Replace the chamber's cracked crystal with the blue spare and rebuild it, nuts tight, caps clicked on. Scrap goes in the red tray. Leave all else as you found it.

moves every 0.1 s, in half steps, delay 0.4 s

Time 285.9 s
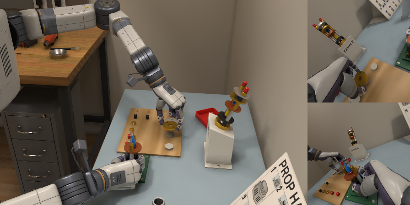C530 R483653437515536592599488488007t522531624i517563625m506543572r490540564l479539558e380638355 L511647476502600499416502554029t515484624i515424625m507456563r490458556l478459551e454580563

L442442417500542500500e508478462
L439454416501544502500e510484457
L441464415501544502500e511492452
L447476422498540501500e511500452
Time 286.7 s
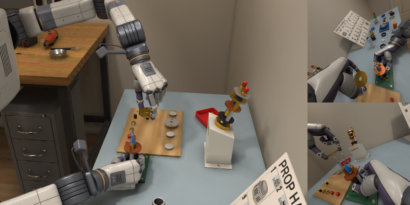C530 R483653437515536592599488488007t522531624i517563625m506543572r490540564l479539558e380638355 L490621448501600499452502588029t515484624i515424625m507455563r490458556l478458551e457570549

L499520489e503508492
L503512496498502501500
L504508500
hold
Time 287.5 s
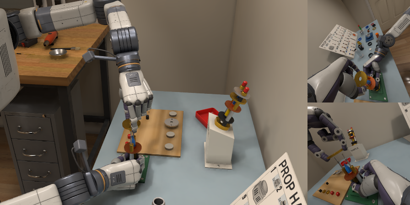C530 R483653437515536592599488488007t522531624i517563625m506543572r490540564l479539558e380638355 L482624438501600498468502595029t515484624i515424625m507455563r490458556l478458551e458573543

L506506499
L505510497
L504514498
L504516498
L504516500
L504514500
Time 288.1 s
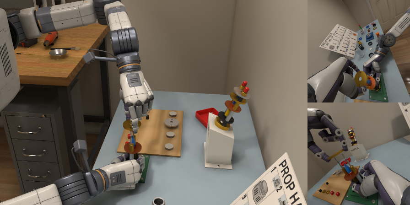C530 R483653437515536592599488488007t522531624i517563625m506543572r490540564l479539558e380638355 L483625438501600498467502595029t515484624i515424625m507455563r490458556l478458551e459574543

L504514500
L504514498
L505514497
L504514498
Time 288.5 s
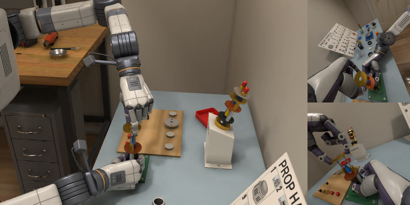C530 R483653437515536592599488488007t522531624i517563625m506543572r490540564l479539558e380638355 L483627438501600498468502595029t515484624i515424625m507455563r490458556l478458551e459575543

L504514500
L504516500
L504514500
L504514498
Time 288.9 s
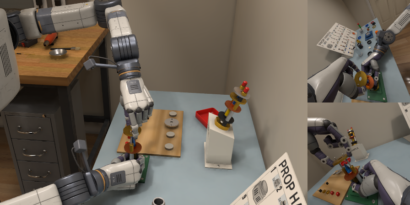C530 R483653437515536592599488488007t522531624i517563625m506543572r490540564l479539558e380638355 L483629438501600498468502595029t515484624i515424625m507455563r490458556l478458551e459576543

L504514498
L504516498
L504514500
L504514500
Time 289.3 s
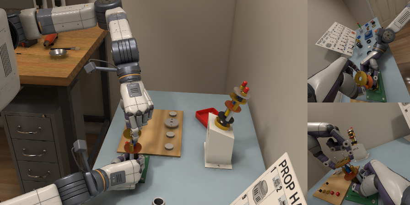C530 R483653437515536592599488488007t522531624i517563625m506543572r490540564l479539558e380638355 L483632438501600498468502595029t515484624i515424625m507455563r490458556l478458551e459577543

L504514500
L504516498
L504514498
L504510498
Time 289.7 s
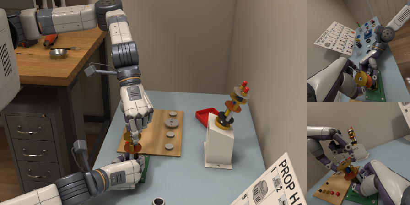C530 R483653437515536592599488488007t522531624i517563625m506543572r490540564l479539558e380638355 L483634438501600498468502595029t515484624i515424625m507455563r490458556l478458551e459579543

hold
L504504500
hold
hold
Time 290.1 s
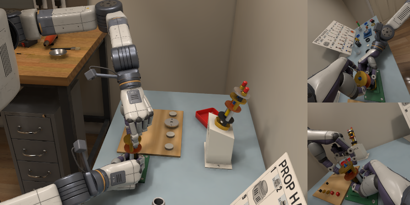C530 R483653437515536592599488488007t522531624i517563625m506543572r490540564l479539558e380638355 L483636438501600498467502595029t515484624i515424625m507455563r490458556l478458551e459580543

Lt500492499i501508499r500499500
Lt499500500i500501500r500500499
Lt500502500i500498500r500501500
Lt500504500i500496500r500501500
Lt500508500i500491500m500501503r500501502l500501501
Lm500501506r500501503l501503503
Lt500504500i500495500r500501507l501502505
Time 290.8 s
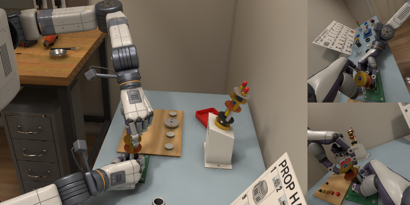C530 R483653437515536592599488488007t522531624i517563625m506543572r490540564l479539558e380638355 L483636438501600498468502595031t515485624i515423625m507455563r490458556l478458551e459580543

Lm500500506
L504500498m500500506
L504494498r500500502l500500502
L504482498r500500502
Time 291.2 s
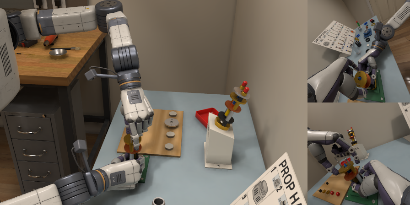C530 R483653437515536592599488488007t522531624i517563625m506543572r490540564l479539558e380638355 L483637438501600498468502595042t515492624i515415625m507457568r490460559l479461554e459580543

L504470500r500500502l500500502
L504462500m500500501r500500502e497472499
L504458498l501500502
L504458498t500488500i500512500
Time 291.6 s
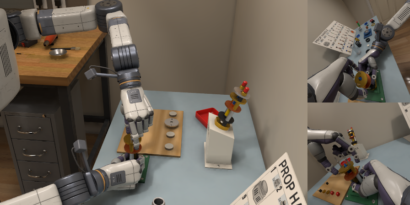C530 R483653437515536592599488488007t522531624i517563625m506543572r490540564l479539558e380638355 L483635438501600498467502595041t515492624i515415625m507457573r490460564l478461557e459580543

L504460500
L506462508500494500500t500489500i500512500
L507470523500488500500t500491500i500512500
L510478542500478500500t500492500i500505500
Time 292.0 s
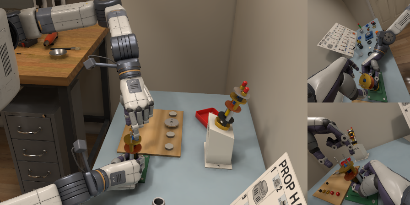C530 R483653437515536592599488488007t522531624i517563625m506543572r490540564l479539558e380638355 L483626438501600498467502595039t515490624i515417626m507457574r490460566l479461559e459574543

L514488563501470502500t500492500i500506500
L517500581501460502500t500498499i500505499e478474567
L519512598500452500500t500495499i501511498m500500498r500499498l500500499e472474577
L518522605500446500500t500498499i500503499m499500500r500499500l500500501
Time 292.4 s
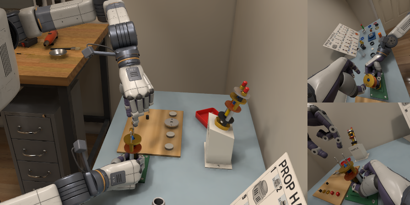C530 R483653437515536592599488488007t522531624i517563625m506543572r490540564l479539558e380638355 L483619443501600498460503592017t515477624i515432626m507457574r490460566l479461559e457570547

L519530612501444502500t501493499i501505499m500500499r500500499l500500499
L520538611501444502500t500500501i499495501m500500501r500500501l500500501
L520546606501446502500
L519554603501448502500r500500501e473516557
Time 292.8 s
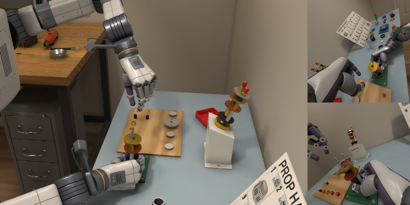C530 R483653437515536592599488488007t522531624i517563625m506543572r490540564l479539558e380638355 L486621461502600498434503575008t515471624i516440624m507457573r490459565l479461559e452566561

L517560599501450502500
L516568593502452499500
L514576580502458499500
L514576563500468500500
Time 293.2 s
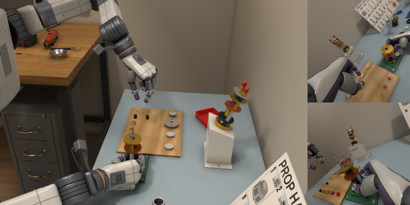C530 R483653437515536592599488488007t522531624i517563625m506543572r490540564l479539558e380638355 L489627480502600498413502549009t515471624i515436625m507457574r490459566l479461560e448568572

L512574546501478502500
L509564527501486502500e500528504
L506554512e504518498
L504536503
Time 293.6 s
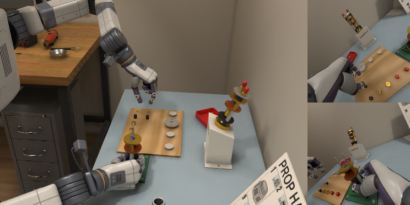C530 R483653437515536592599488488007t522531624i517563625m506543572r490540564l479539558e380638355 L491643500502600499402503518010t515471625i515435625m507457574r490460566l479461560e443576583

L504524500
L504516500
L504510498
hold
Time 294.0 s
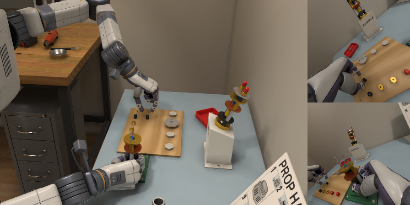C530 R483653437515536592599488488007t522531624i517563625m506543572r490540564l479539558e381638354 L492653503502600499401502512010t515471625i515435625m507457574r490460566l479461560e443581583

hold
L504502500500498500500
hold
hold
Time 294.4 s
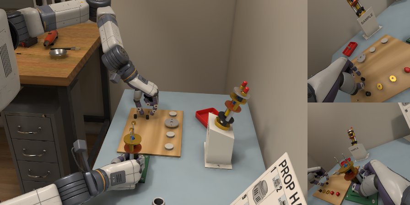C530 R483653437515536592599488488007t522531624i517563625m506543572r490540564l479539558e381638354 L492655503502600500401502512010t515471625i515435625m507457574r490460566l479461560e443582583

L504508500
L505512502
L505516502
L504516500
L504516498
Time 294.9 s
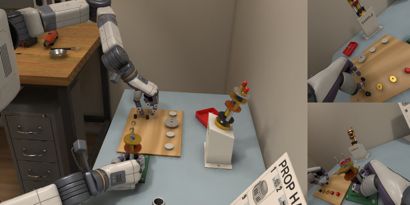C530 R483653437515536592599488488007t522531624i517563625m506543572r490540564l479539558e381638354 L492655503502600500401502511010t515471625i515435625m507457574r490460566l479461560e443582583

L504512498
hold
hold
Lt500494500i500504500
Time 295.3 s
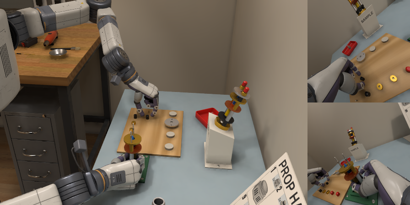C530 R483653437515536592599488488007t522531624i517563625m506543572r490540564l479539558e381638354 L492657504502600500401502511010t515471625i515435625m507457574r490460566l479461560e443584583

hold
Lt500494500i501505500
Lt500495500i501505500
Lt500495500i501505500
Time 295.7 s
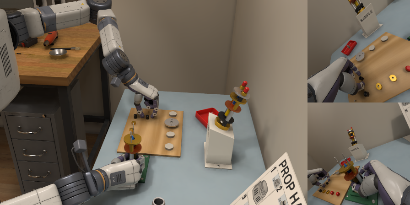C530 R483653437515536592599488488007t522531624i517563625m506543572r490540564l479539558e381638354 L492658504502600500401502511009t515471625i515436625m507457574r490460566l479461560e443584583

Lt500495500i500505500
Lt500497499i500503499
Lt501493497i501507497m500500498r500500498l500500498
Lt501488495i502511495m500500497r500500497l501500497
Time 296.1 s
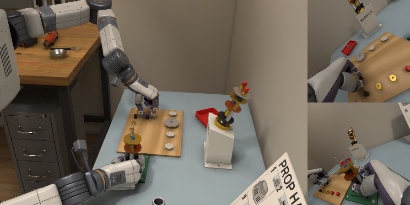C530 R483653437515536592599488488007t522531624i517563625m506543572r490540564l479539558e381638354 L492658504502600500401502511001t515464625i516441626m507457574r490460566l479461560e443584583

hold
Lm500500497r500500497l501499497
Lm500500497r500500497
Lm500500497l501500498
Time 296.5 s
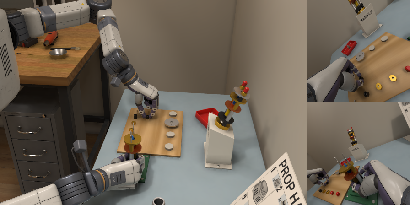C530 R483653437515536592599488488007t522531624i517563625m506543572r490540564l479539558e381638354 L492658504502600500401502511000t515463624i516442625m507457573r490460565l478461558e443584583

Lm500500497r500500497l500500498
hold
Lm500500497r500499497l500500498
L504500500
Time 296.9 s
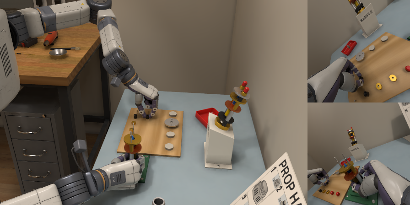C530 R483653437515536592599488488007t522531624i517563625m506543572r490540564l479539558e381638354 L492658504502600500401502511000t515463624i516442625m507456568r490460561l479460555e443584583

L504492500m500500497r500499498l500499498
L504482498
L504474498
L504466498m500499498r499499499l500499499
L503456496e497470499
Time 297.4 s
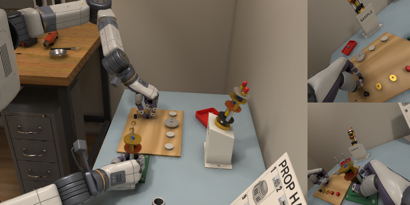C530 R483653437515536592599488488007t522531624i517563625m506543572r490540564l479539558e381638354 L492657504502600500401502511000t515463624i516442625m507456565r490459558l479460553e443584583

L501444484
L499434467
L496428448
L495426428
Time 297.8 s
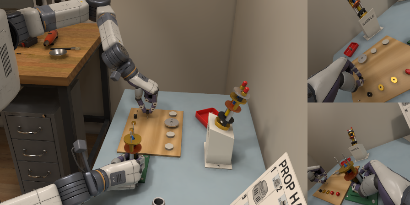C530 R483653437515536592599488488007t522531624i517563625m506543572r490540564l479539558e381638354 L492652504502600500401502511000t515463624i516442625m507456563r490458557l478459551e443582583

L490428411e534452426
L489436398e536452412
L489444394e534458404
L489454389e531468401
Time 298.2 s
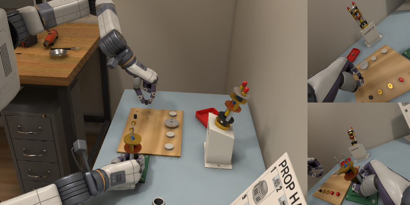C530 R483653437515536592599488488007t522531624i517563625m506543572r490540564l479539558e380638355 L491636495502600500401502511000t515463624i516442625m507455563r490458556l478458551e446573577

L489460386e527472394
L488466383e522478388
L488474383e515484389
L487484386e509490390
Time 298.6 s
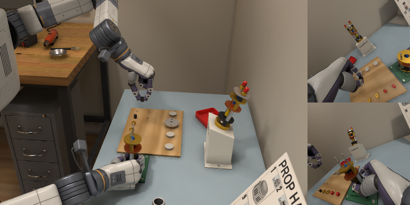C530 R483653437515536592599488488007t522531624i517563625m506543572r490540564l479539558e380638355 L488624474502600500401502511000t515463624i516442625m507455563r490458556l478458551e453564559

L489494398e503496400
L491504412e499502415
L495512428e499508431
L499520449e499510449
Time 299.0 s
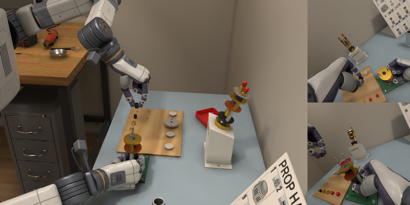C530 R483653437515536592599488488007t522531624i517563625m506543572r490540564l479539558e380638355 L484618451502600500401502511000t515463624i516442625m507455563r490458556l478458551e456561537

L501524470
L502520486
L504514494
hold
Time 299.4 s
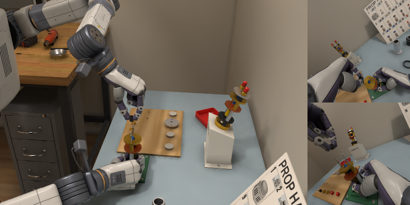C530 R483653437515536592599488488007t522531624i517563625m506543572r490540564l479539558e380638355 L482619436502600500401502511000t515463624i516442625m507455563r490458556l478458551e456562522

L504506500
L504504500
hold
hold
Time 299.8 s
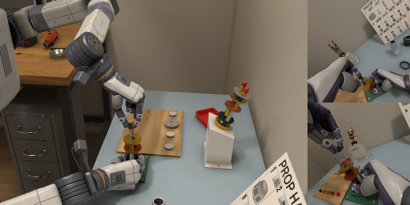C530 R483653437515536592599488488007t522531624i517563625m506543572r490540564l479539558e380638355 L482622434502600500401502511000t515463624i516442625m507455563r490458556l478458551e456563520

hold
L504506500
L504508500
L504512500
L504514500
L504516498
L505514497
L504514498
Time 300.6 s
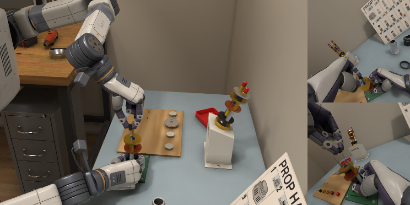C530 R483653437515536592599488488007t522531624i517563625m506543572r490540564l479539558e380638355 L482623434502600500401502511000t515463624i516442625m507455563r490458556l478458551e456564520

L504514500
L504516500
L504514500
L504514498
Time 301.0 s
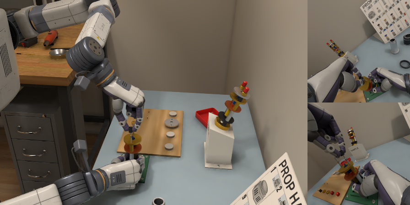C530 R483653437515536592599488488007t522531624i517563625m506543572r490540564l479539558e380638355 L482625434502600500401502511000t515463624i516442625m507455563r490458556l478458551e456565520

L504514498
L504516500
L504516500
L504516500
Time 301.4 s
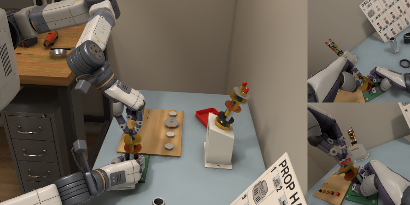C530 R483653437515536592599488488007t522531624i517563625m506543572r490540564l479539558e380638355 L482627434502600500401502511000t515463624i516442625m507455563r490458556l478458551e457566520

L504514498
L504514500
L504514500
L504516500
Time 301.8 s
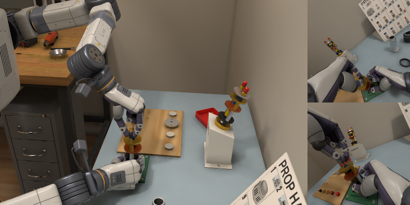C530 R483653437515536592599488488007t522531624i517563625m506543572r490540564l479539558e380638355 L482629434502600500401502511000t515463624i516442625m507455563r490458556l478458551e457567520

L504512498
L504508498
hold
hold
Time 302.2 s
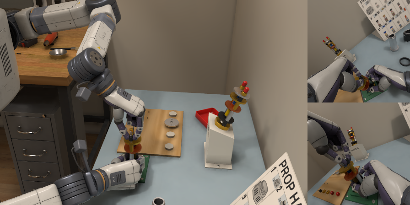C530 R483653437515536592599488488007t522531624i517563625m506543572r490540564l479539558e380638355 L482632434502600500401502511000t515463624i516442625m507455563r490458556l478458551e457569520

Lt501492498i501508498r500499499
Lt500497499i500503499r500499500
Lt500501500i500499500r500501500
Lt500503500i500497500r500501500
Lt500505500i500495500
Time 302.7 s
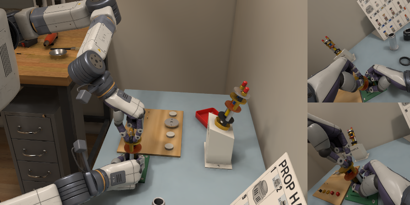C530 R483653437515536592599488488007t522531624i517563625m506543572r490540564l479539558e380638355 L482633434502600500401502511000t515463624i516442625m507455563r490458556l478458551e458569519

Lt500508500i499493500m500501505r500501504l500502504
Lt500506500i499496500m500501504l500501503
Lm499501508r500501508l501502506
hold
